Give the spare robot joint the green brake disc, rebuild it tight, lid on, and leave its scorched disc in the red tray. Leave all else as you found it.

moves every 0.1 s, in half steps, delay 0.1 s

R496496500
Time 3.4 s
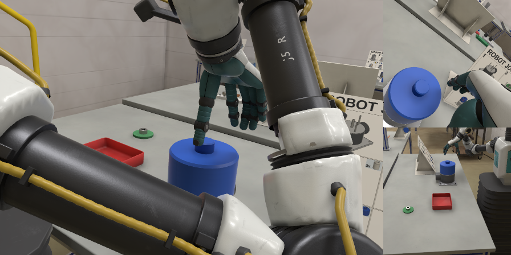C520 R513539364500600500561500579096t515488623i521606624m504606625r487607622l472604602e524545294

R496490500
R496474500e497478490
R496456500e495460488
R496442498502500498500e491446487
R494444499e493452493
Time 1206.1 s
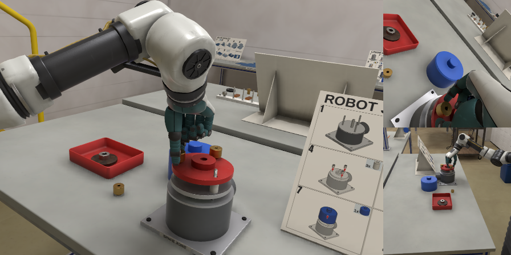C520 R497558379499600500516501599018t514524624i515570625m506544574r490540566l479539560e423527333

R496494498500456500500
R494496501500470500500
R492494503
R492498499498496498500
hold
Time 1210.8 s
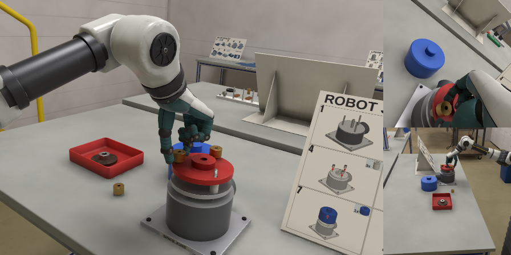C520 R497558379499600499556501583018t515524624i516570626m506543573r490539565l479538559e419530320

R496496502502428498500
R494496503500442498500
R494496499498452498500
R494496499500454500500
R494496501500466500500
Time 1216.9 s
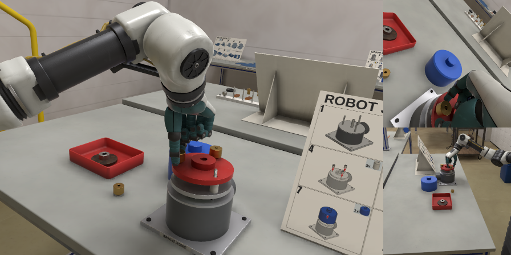C520 R497558379499600499518501598018t515524624i515570626m506543574r490541565l479539559e422528330

R496494498500456498500
R496496498500458500500
R494496501500472500500
R492496503500486500500
R494496497498498498500
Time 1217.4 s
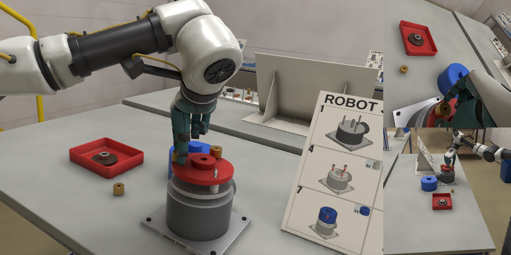C520 R497558380499600500486500599018t515524624i515570626m506543574r490540566l479539559e427517348

hold
R492496497
hold
hold
hold
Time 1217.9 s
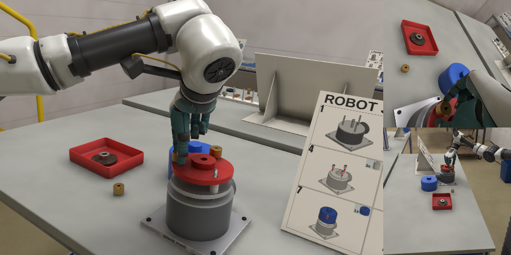C520 R497558379500600500486500599018t515524624i515570626m506543574r490540566l479539559e427518348

Rt500504500i500493499
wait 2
Rt500503500i499500500
Rt500501500i500498500
Rt501506499i501492498m500500498r500501499l500501499
Rm500500497r500500497l501500497
Rt500504499i501493498m500500497
Rt500505499i501492499m500500497r500500497l501500497
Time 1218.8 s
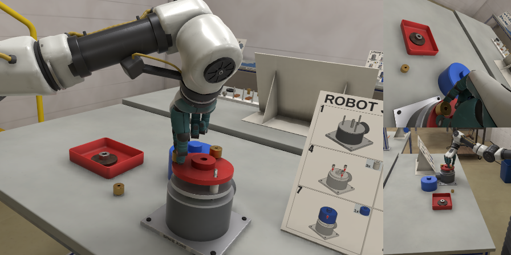C520 R497558379500600500486500599010t515529624i515565625m506543572r490540564l479539558e427518348

Rm500500497r500500497l500500497
Ri501492498m500500497
Rt500506499m500500497r500500497l500501498
R496496496500508500500t501507498m500500497
R496496496500524500500t501508498i502491497m500500497r500501497l500501498
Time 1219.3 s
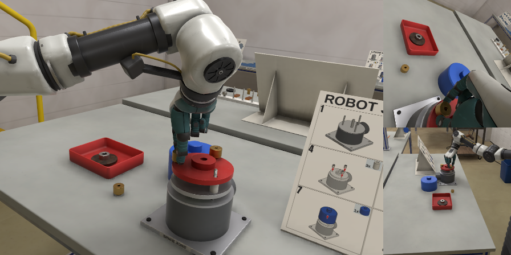C520 R497558379500600500486500599010t515529624i515565625m507543568r490540560l479539554e427518348

R494496497500536500500t501509497i502490497m500500497
R492496499500542500500t501509498i502488497l500501498
R494496499500544500500t501511497i501486496m500501498r500501498
R496496498500558500500t502511497i501485496l500501499
R496496496500574498500m500501499
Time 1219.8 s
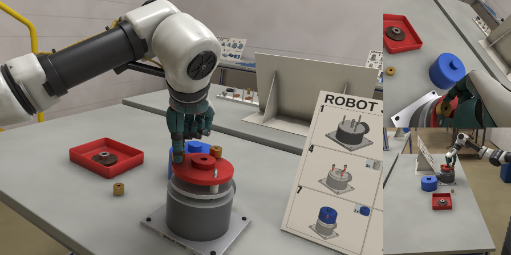C520 R497558379499600499518501598009t514531624i515564625m507544564r490541557l479541551e423527334

R494494499500586498500m500501499r499502499l500501500
R494494499502590500500
R496494500502582500500
R496494500502554498500
hold
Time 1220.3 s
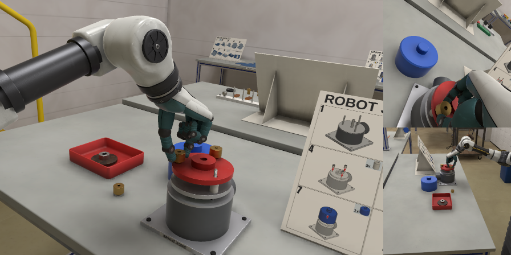C520 R498558379499600500577501564009t515531624i515564625m507545562r490543556l478542551e417531318

Rt502506498i502490497
Rt502503499i501494498m500500501
Rt502504499i501493498
Rt500503499i500496499
Rt499500500i499500500m500500499
Rt500498500i500502500
Rt500496500i500504500
Rt500496500i500504500
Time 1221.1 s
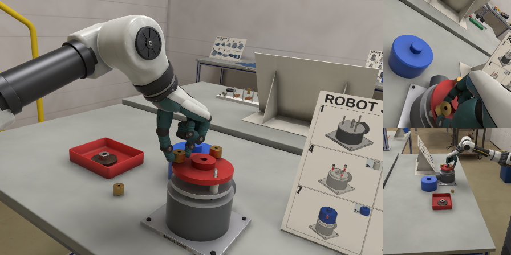C520 R498558379500600500580500561012t515529624i515566626m507545562r490543556l478542551e417532317

hold
Rm500499505r500498503l501498503
Rt500498501m500499508l500499503
Rm500499509r500498506l501498505
Rm500500503l500499503
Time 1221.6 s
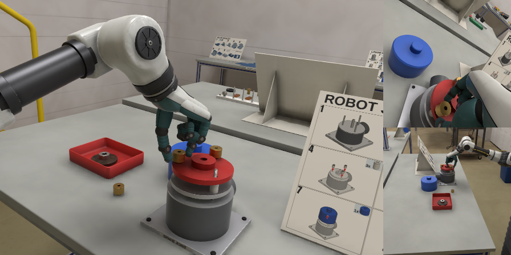C520 R498558379500600500580500561018t515524624i515570626m507544568r490541559l478541554e417532317

R496498500500478500500m500500502
R496498500500446500500m499500502r500500502l500500502
R498496498500422500500r500500502
R500496498500412500500m500500502
R498496500500412500500m500500502r500500502l500500502
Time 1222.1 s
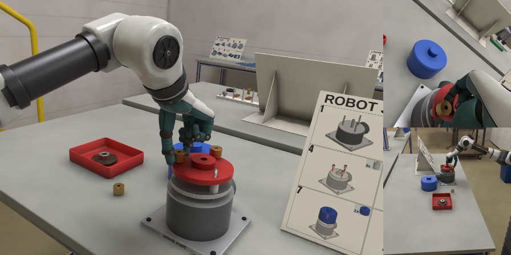C520 R497558379500600499552501586018t514524625i515570626m506543572r490541564l478540557e418530319

R496496502500426500500
R494496503500442500500r500500502
R496496498500454498500
R496496496500458498500
R494496499500464500500
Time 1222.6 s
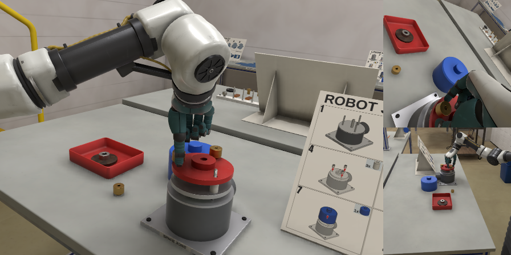C520 R498558379500600500499500600018t514524625i515570626m506543574r490541566l478540559e424525339

R492496501498478500500
hold
R494496497
R494494497500500500500
hold
